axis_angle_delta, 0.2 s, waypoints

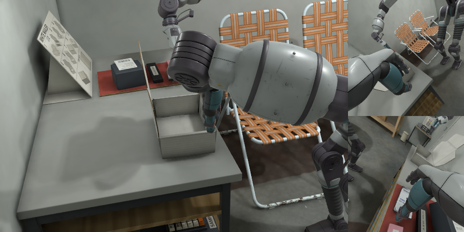R 630 -418 860, 0 0 -100, 11 99 0, 113, tips 21 -9 153, 30 125 155, 5 125 155. L 712 255 997, -4 -8 -100, 40 91 -9, 33, tips 22 -31 153, 30 -85 155, 6 -85 154. Base. Camera 957 1006 1470, -17 -85 -50, -97 23 -6

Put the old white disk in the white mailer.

right position: 0.0 0.0 -0.3; rotation: -0.69 -0.70 -0.16 0.6; gripper: 11.3; thumb: 0.0 0.0 0.0; middle: 0.0 0.0 0.0
left position: 0.0 0.0 0.0; rotation: 0.55 0.17 0.82 0.3; gripper: 3.2; thumb: -0.1 0.0 0.0; index: 0.0 0.0 0.0; middle: 0.0 -0.1 0.0
base: 0.0 0.0 0.0
